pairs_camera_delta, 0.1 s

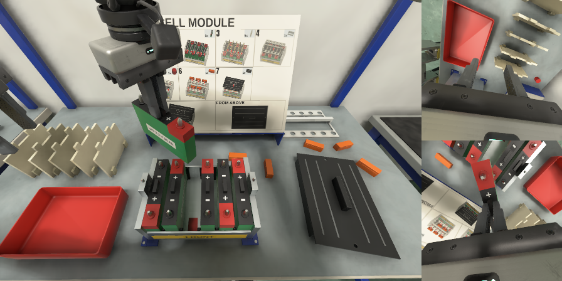R -97 -60 310, 0 66 75, -63 59 -52, 8. L -342 -10 294, 0 66 75, -15 -74 66, 50. Base. Head 0 49. Camera 431, 0 -66 -75

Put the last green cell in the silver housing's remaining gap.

R: position x=+9 y=+5 z=-16 rotation rx=+0.0 ry=+5.9 rz=+6.8 grip=-8 | L: position x=+0 y=+0 z=+0 | base forward=+0 left=+0 turn_left=+0.0
